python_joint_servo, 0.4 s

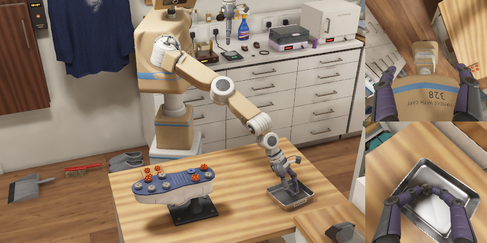R joints 72 18 124 25 34 -2 -36, 571 -561 823, 49 -19 -85, -35 -94 1, 19, tips 0 -18 145, 0 18 146. L joints 162 -16 -119 78 -41 76 -68, 283 -28 1268, 0 0 -100, 0 -100 0, 126, tips 0 75 146, 0 -74 147. Torso joints 560. Base. Camera 361 -1873 1880, -14 86 -50, 99 14 -4
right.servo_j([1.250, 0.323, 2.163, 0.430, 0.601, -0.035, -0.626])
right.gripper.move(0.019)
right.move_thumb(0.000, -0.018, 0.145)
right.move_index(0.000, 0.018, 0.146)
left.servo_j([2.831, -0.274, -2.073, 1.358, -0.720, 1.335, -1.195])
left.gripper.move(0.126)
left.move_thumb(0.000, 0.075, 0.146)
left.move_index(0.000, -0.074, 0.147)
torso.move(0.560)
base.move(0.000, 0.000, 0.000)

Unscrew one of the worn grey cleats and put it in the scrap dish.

right.servo_j([1.245, 0.329, 2.168, 0.413, 0.599, -0.028, -0.624])
right.gripper.move(0.021)
right.move_thumb(0.000, -0.020, 0.145)
right.move_index(0.000, 0.020, 0.146)
